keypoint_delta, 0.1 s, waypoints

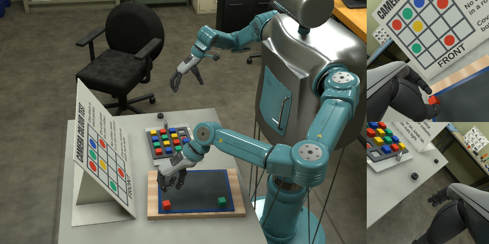R 36 946 1514, 10 99 3, -95 11 -30, 96, tips 15 -12 123, 21 106 124, 4 106 125. L -20 937 920, 1 100 0, 95 -1 31, 13, tips 15 -27 124, 15 -67 126, 6 -43 74. Base. Camera 1024, 1 60 80, 100 -2 0

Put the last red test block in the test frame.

R500500500t500500500i500500500 L497500479503501501495501499t500501500i500500500m500500500 B500499500
